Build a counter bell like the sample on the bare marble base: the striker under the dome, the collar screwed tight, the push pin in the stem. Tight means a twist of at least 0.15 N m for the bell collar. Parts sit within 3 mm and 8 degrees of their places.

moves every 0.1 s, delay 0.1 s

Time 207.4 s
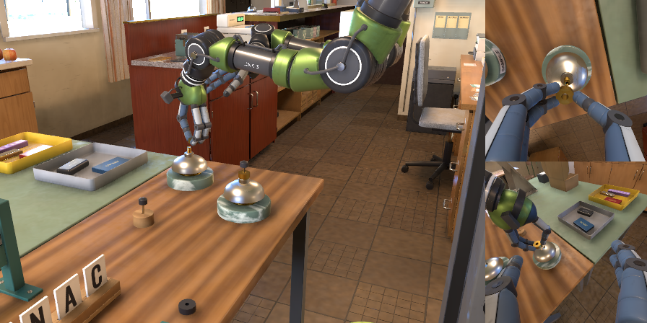C520 R483560567427554459455507589126t500425646i512574647m488574647e592534565 L469584531500600500436500577017t500518645i512482646m488484646e553528469

L495501495
L495501495500500500500
hold
L498502498
L500503499
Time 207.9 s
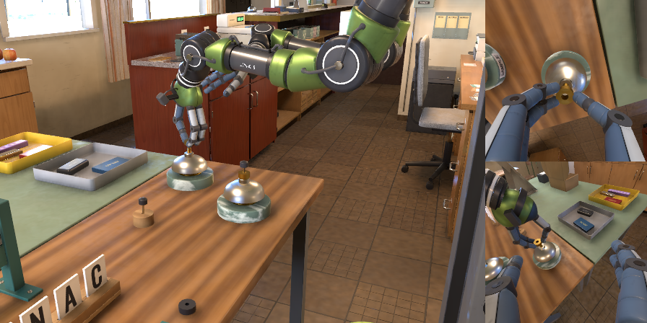C520 R483560567427554459455507589126t500425646i512574647m488574647e592534565 L467585529500600500436500577017t500518645i512482646m488484646e552528469

L500503499
L500503499
L501503499
L501504499
L501505499
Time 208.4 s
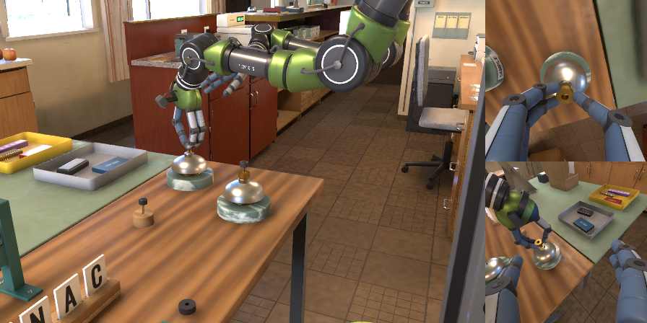C520 R483560567427554459455507589126t500425646i512574647m488574647e592534565 L467586529500600500436500576017t500518645i512482646m488484646e551528469

L501506499
L501505499
L501504499
Lm500507498
Lt500492497i500507498m500507497
